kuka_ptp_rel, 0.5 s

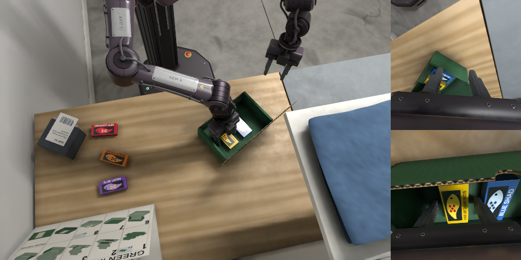R joints 82 44 -96 80 -65 -14 129, 604 -258 20, 27 -2 -96, 8 100 0, 70. L joints 106 15 -105 75 -65 19 91, 587 -8 172, 11 -27 -96, 90 44 -1, 51. Torso joints 753. Base. Camera 753 -583 1054, -23 24 -94, 71 71 1

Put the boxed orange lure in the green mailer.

R: PTP_REL {A1 6.79, A2 5.20, A3 5.10, A4 6.60, A5 -10.50, A6 2.97, A7 0.89}
L: PTP_REL {A1 0.04, A2 -0.06, A3 0.03, A4 0.02, A5 -0.04, A6 -0.02, A7 0.07}
